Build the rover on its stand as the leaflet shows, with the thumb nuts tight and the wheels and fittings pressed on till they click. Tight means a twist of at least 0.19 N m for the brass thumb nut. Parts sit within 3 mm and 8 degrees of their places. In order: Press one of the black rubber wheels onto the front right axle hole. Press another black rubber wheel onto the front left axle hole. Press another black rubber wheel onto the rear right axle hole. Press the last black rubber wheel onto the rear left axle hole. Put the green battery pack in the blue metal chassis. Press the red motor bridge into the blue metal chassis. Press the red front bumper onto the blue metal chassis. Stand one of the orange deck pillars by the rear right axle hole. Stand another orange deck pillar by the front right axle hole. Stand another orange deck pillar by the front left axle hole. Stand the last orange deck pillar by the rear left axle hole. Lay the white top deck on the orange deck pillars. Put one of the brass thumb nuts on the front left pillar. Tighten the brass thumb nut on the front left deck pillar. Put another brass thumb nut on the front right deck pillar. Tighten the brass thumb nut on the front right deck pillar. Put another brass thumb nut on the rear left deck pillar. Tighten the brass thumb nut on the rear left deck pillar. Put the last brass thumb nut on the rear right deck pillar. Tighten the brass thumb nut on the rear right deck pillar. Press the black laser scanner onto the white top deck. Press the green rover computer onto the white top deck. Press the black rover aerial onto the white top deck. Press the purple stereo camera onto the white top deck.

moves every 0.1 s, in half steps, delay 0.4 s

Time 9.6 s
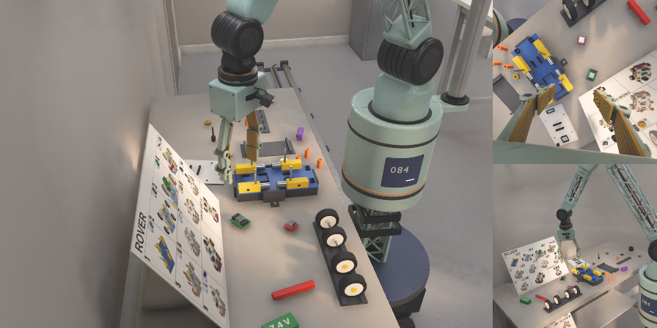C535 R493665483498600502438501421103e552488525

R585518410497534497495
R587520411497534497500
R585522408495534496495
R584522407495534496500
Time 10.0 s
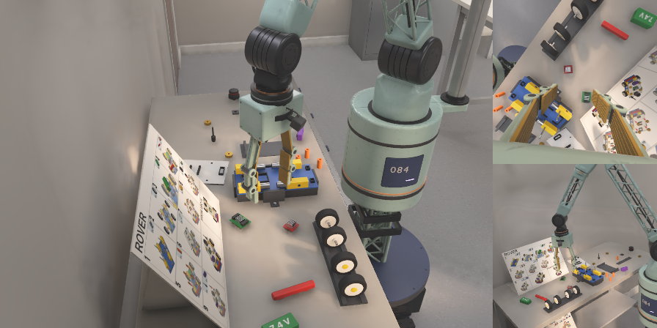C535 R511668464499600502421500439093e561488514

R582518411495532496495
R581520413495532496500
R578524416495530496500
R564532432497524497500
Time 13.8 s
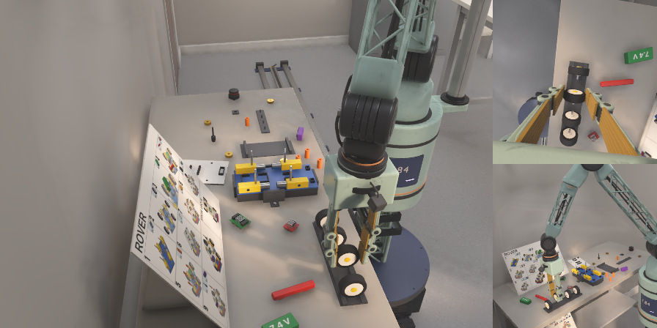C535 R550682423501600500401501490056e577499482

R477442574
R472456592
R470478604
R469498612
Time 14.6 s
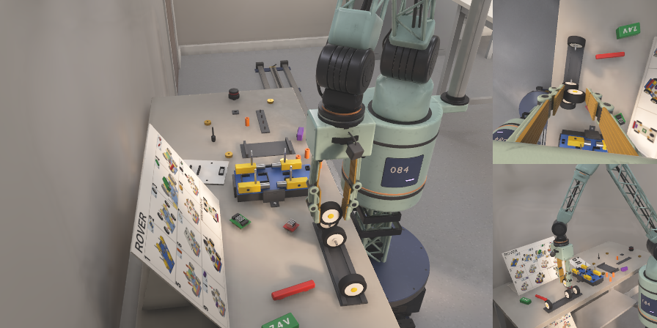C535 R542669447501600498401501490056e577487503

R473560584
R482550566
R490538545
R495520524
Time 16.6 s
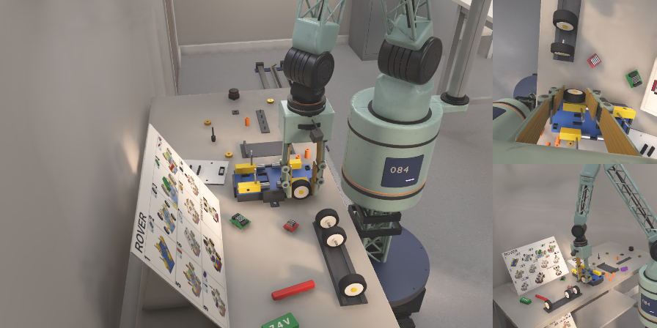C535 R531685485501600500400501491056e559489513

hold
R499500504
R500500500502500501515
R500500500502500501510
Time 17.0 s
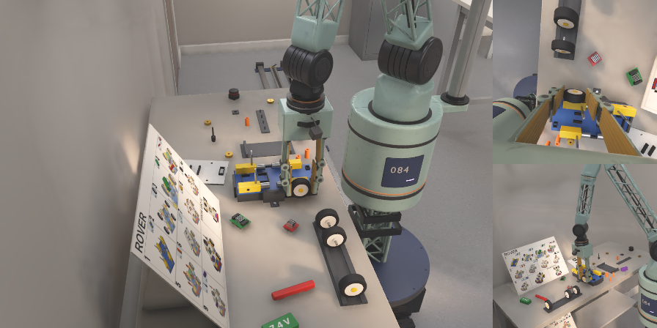C535 R531685487501600499400501490056e559489514

R500500500
hold
hold
hold
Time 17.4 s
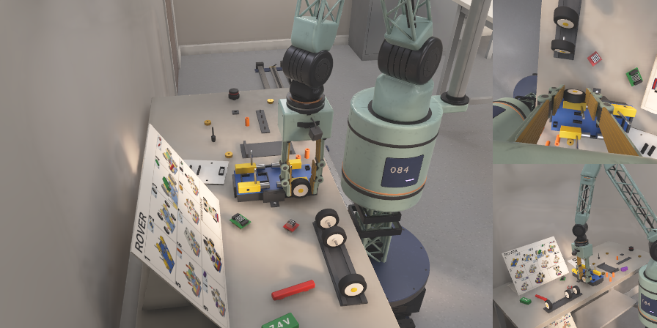C535 R531685487501600500400501490056e559489514

hold
hold
hold
hold
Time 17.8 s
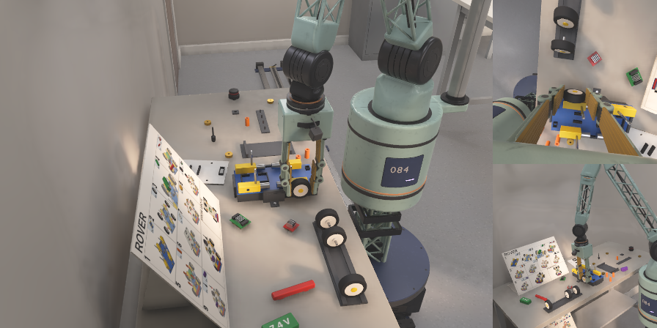C535 R531685487501600500400501490057e559489514

R501476498
R503454491
R513450460500500500505
R520466424501500498503
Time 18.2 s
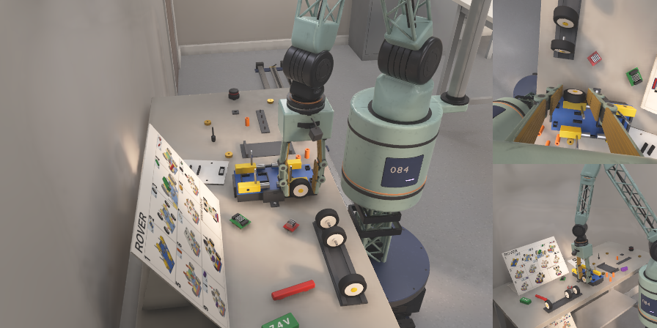C535 R531685487501600500400501490066e559489514

R527484399
R530494390
R529500387498498499500
R530500385
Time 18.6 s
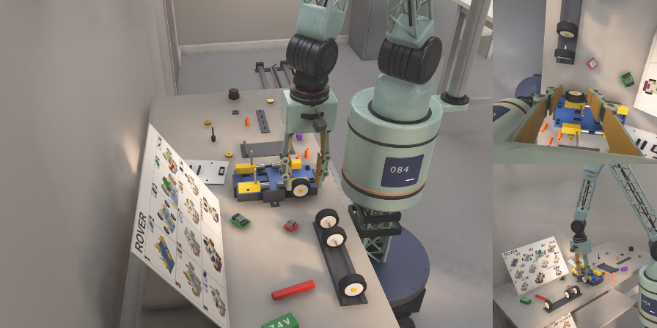C535 R532677481500600500400500491071e566485517

R529502387
R527504386496500499504
R527506386
R527510386494500498504
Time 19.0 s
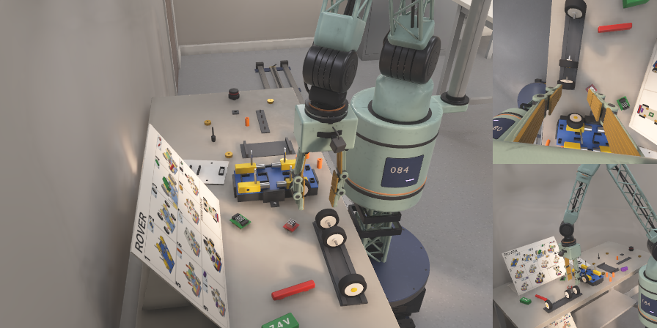C535 R538675459500600502401500490069e572487506

R530512390
R530510396494498498500
R524508413
R516506435
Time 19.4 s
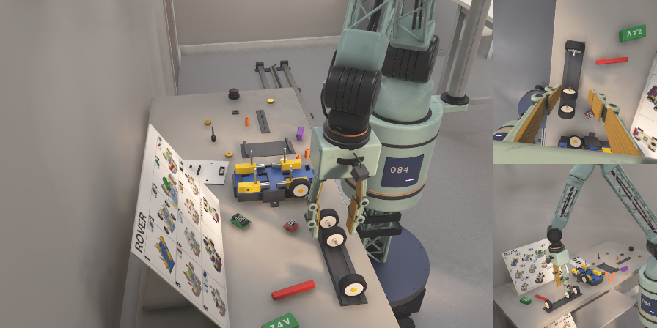C535 R544676435500600503400500490075e576493493

R510502463
hold
R500500500496500499500
hold
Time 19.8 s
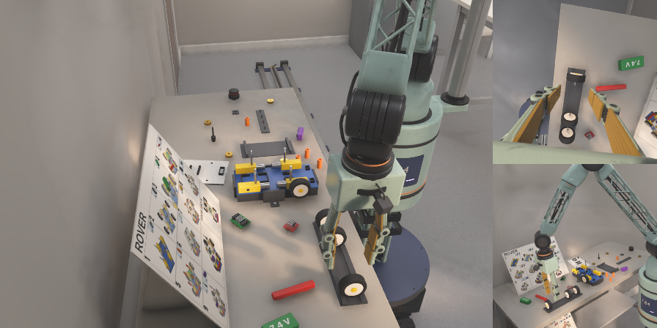C535 R550677415500600502401500489075e579499481

B499500500
B493500500
B481500500
B468500500
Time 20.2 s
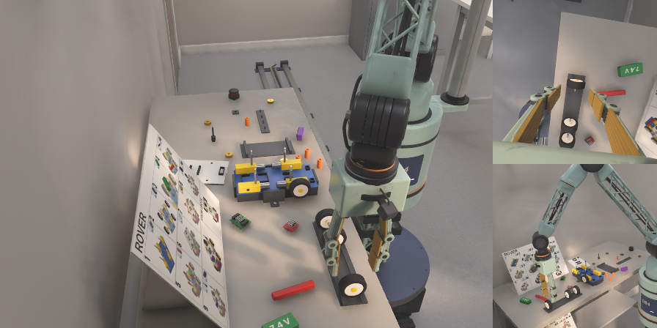C535 R550677412501600501401501489075e579500479

B456499499
B447499499
B442500499
B441499500
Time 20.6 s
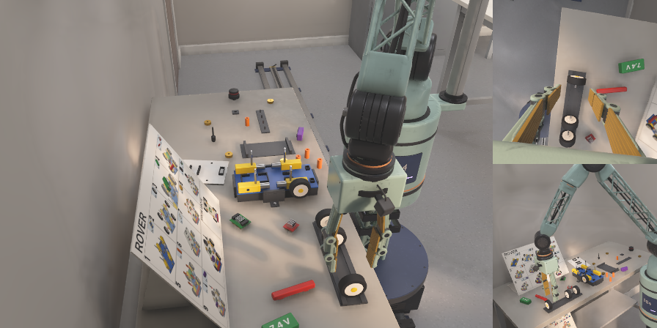C535 R550678415501600501401501489075e579500482

B443499500
B448500499
B456499499
B468499500
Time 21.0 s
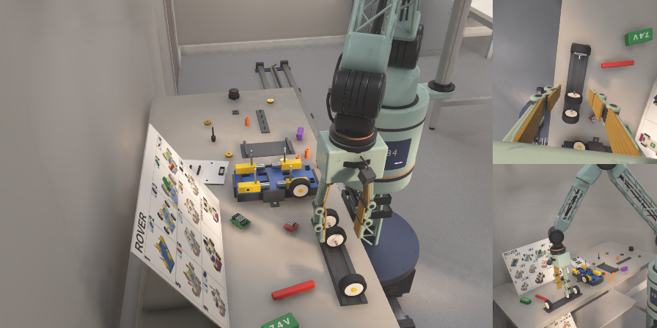C535 R547677440501600501401501490075e576500504

B482500500
hold
hold
hold
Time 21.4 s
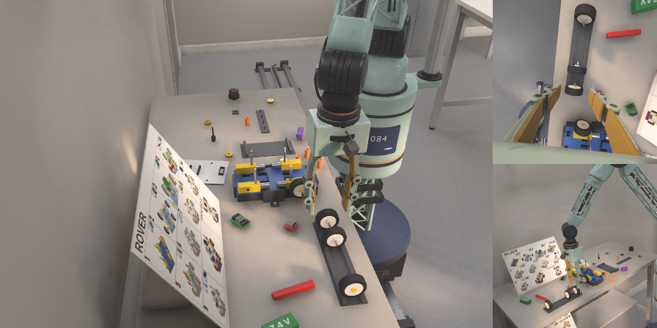C535 R545677459501600500401501490075e574500526

hold
hold
hold
R503520499
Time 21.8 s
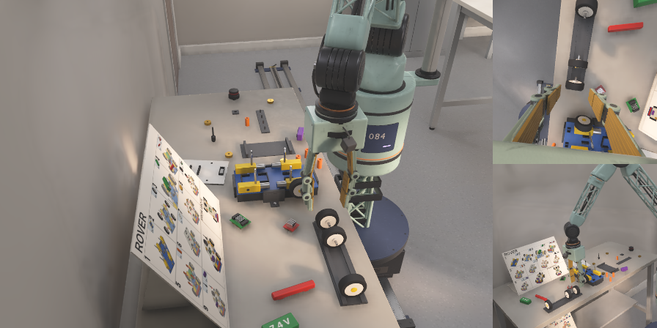C535 R544677464501600500401501490075e573500531

R504540495
R503552497
R502544501
R502524501
R500508500
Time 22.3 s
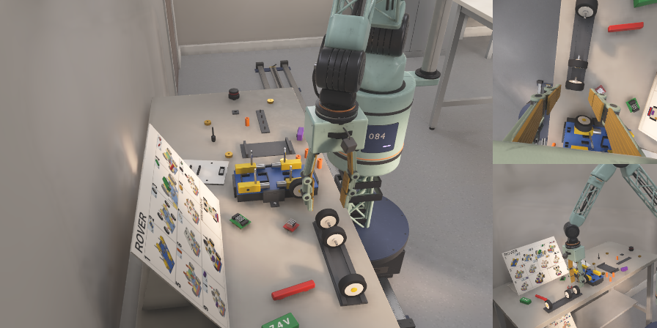C535 R544678464501600500401501490075e573501530

hold
R500500500500500500469
hold
R500500500
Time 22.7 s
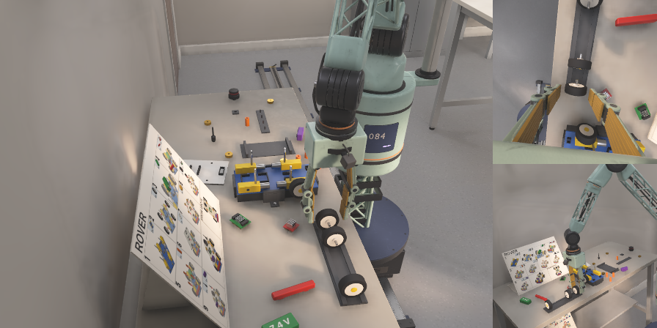C535 R545688463501600501401501490075e571506524

hold
hold
hold
hold
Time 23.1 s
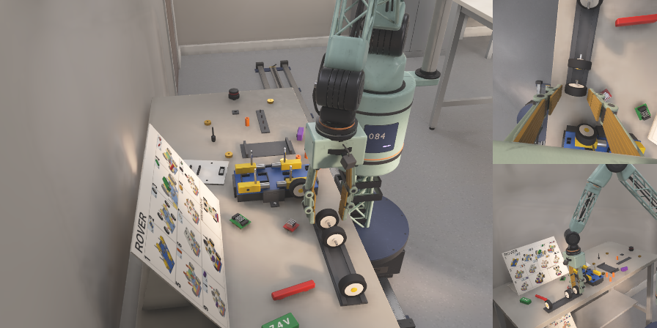C535 R545688463501600501401501490062e571506524

hold
R500480500
R501462498
R501466498
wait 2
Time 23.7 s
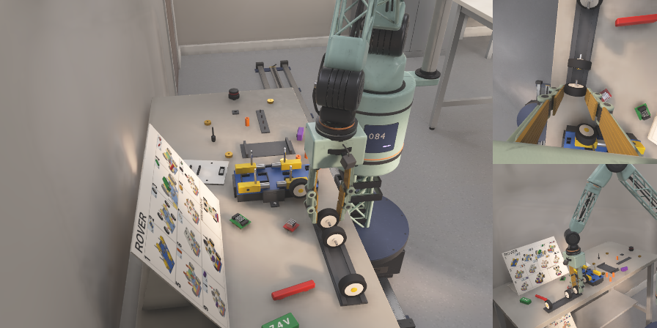C535 R545687463501600501401501490056e571506524

hold
R500500500
hold
R498492512
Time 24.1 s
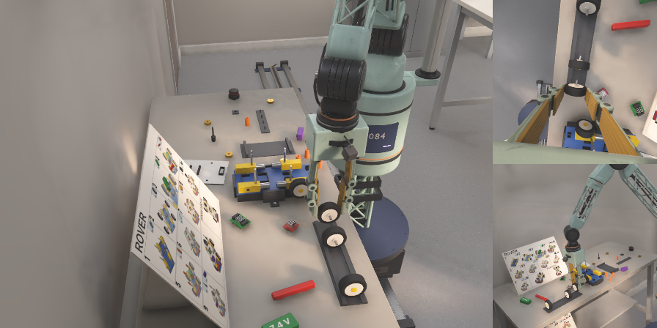C535 R545682463501600501401501490056e573503527

R492480529
R484462554
R481446576
R478438590
R475438597
R472446600
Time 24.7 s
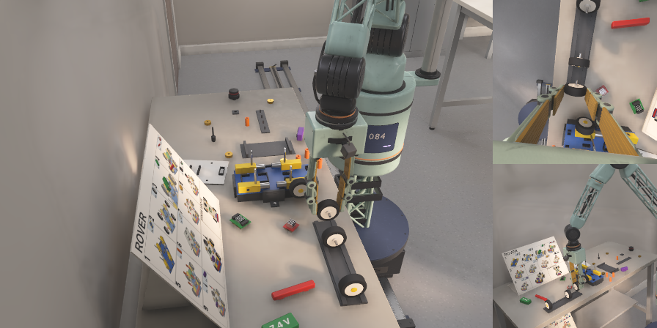C535 R544680466501600501401501490056e573501530

R469450602
R467458601
R470468604
R471480609
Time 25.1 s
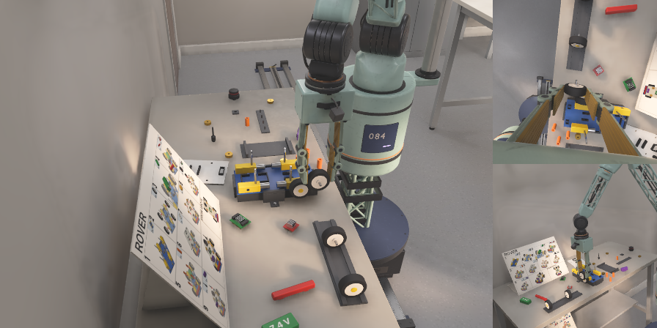C535 R540668483501600498401501490056e573490548

R469488612
R470510604
R476540589506502502500
R484572562
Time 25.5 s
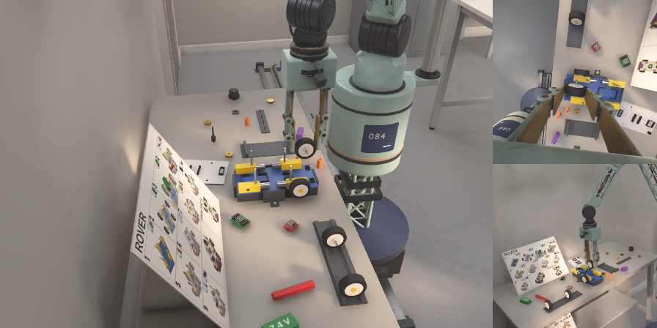C535 R533659505502600498401501490056e574482566

R492592529
R498590506
R501572498
R504542501
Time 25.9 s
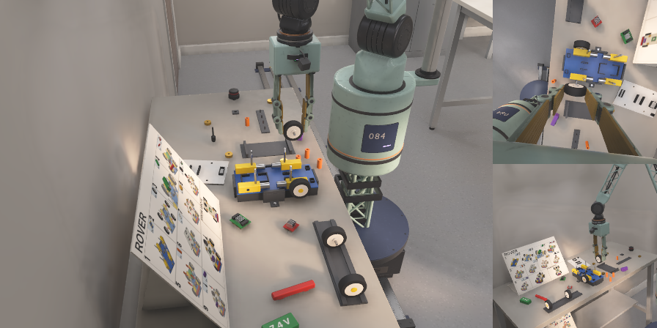C535 R527661527502600498400502490056e571479577

R502520501
hold
hold
hold
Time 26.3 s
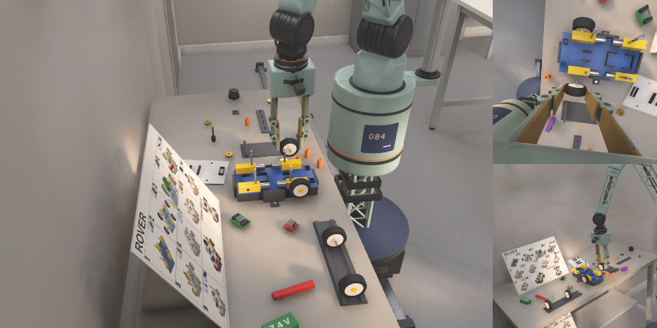C535 R526677531502600501400502491056e559487565

hold
hold
R499500497
hold
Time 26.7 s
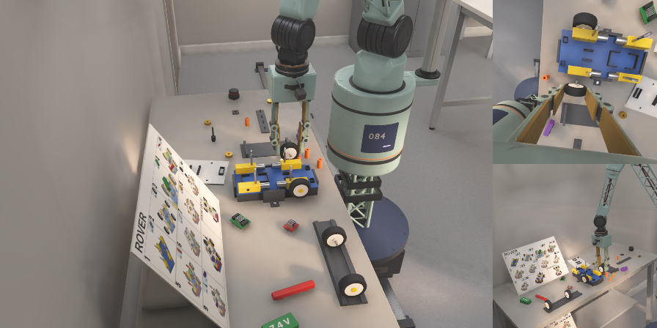C535 R526681531501600501400501490056e558488563

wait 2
R501510496
R500520494498498499500
R500518494
hold
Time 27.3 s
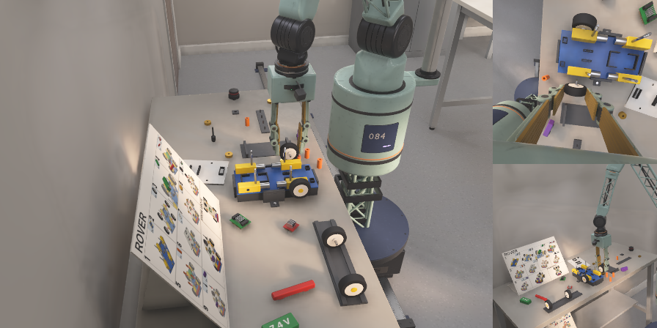C535 R526681530501600501400501490056e558488563

R500498500
hold
R500500500
R501502496
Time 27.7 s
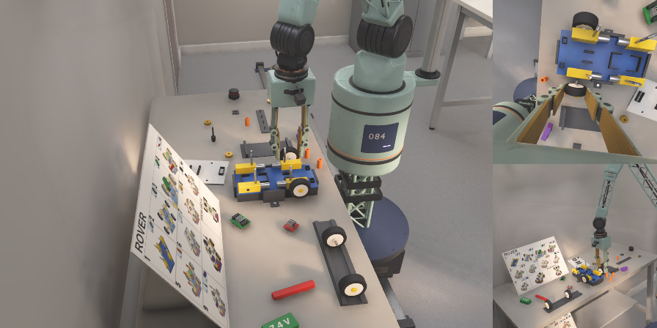C535 R526684529501600500401501489056e556490560

R503502492502502501500
R502500488
R502498484
hold
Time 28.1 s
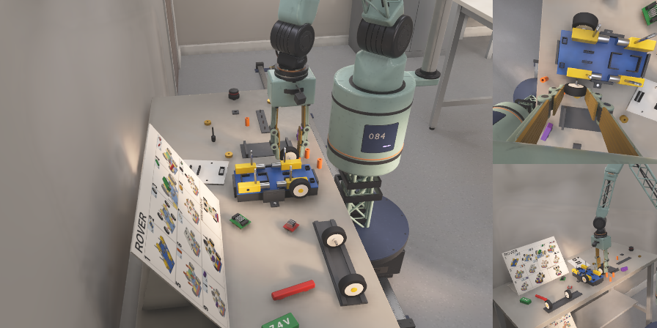C535 R526684529501600500401501490056e556490561

R500500496498500499500
hold
hold
R499498491
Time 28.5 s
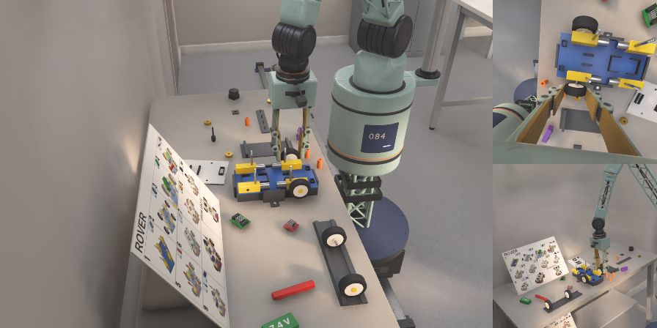C535 R527684527501600501400501490056e556490559

R501498485
R502498484
R501498485
hold
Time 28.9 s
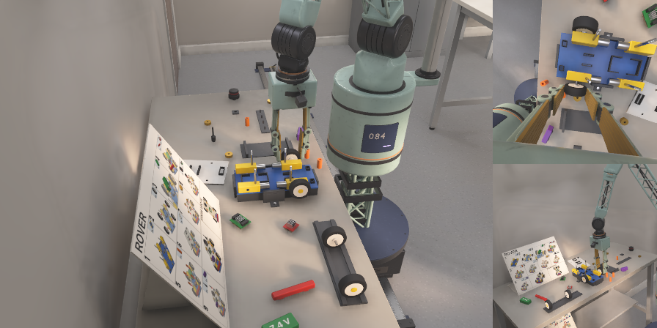C535 R527684527501600501400502490056e556491559

hold
hold
R496498499
R495498502497498501515
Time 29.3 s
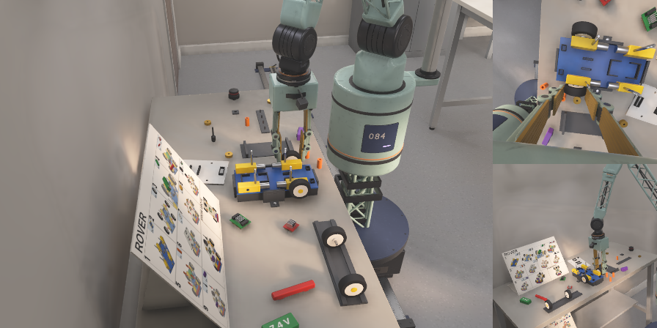C535 R527684525501600502400501491056e557491557

R497498503497498501510
hold
hold
hold
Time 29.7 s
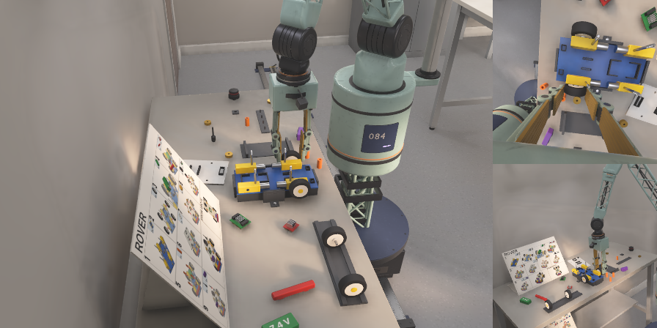C535 R527684525501600501400501491056e557491557

hold
hold
hold
R500474500
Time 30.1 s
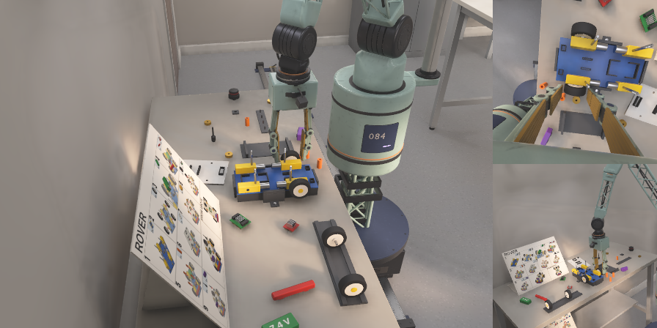C535 R527684525501600500401501490066e557491558

R503446499
R504416495
R505408481501500498504
R514428445
R520464405
R525492381503500499500
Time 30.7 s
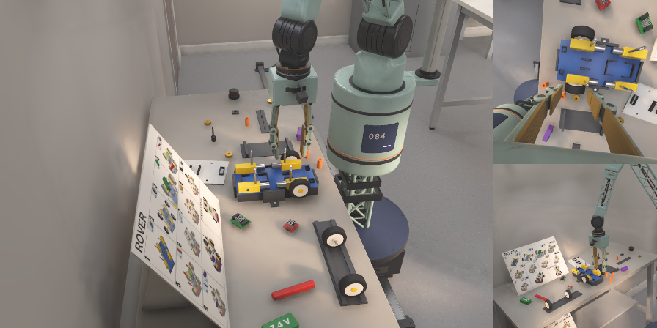C535 R527679525501600500401501490066e560487562

R529498381
R526504382
R523512380
R523518379
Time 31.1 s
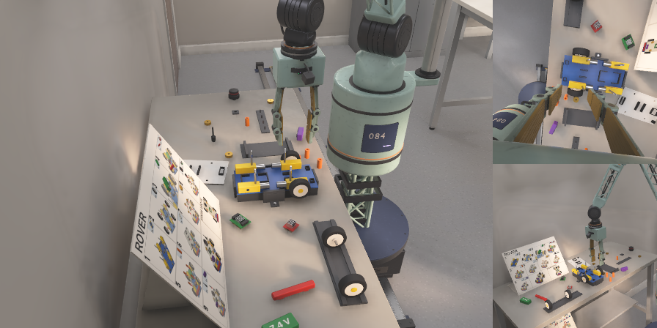C535 R529664517501600500400501490070e571482567

R523522380
R522526382
R523528385494500498505
R524526383
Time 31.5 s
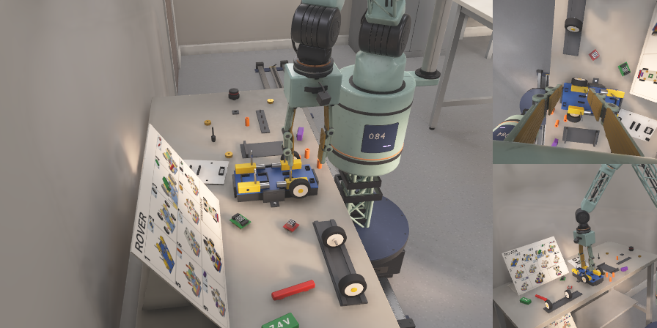C535 R534664489500600503400500490070e572488551

R525524381494500500503
R523524380
R520522382
R521524384
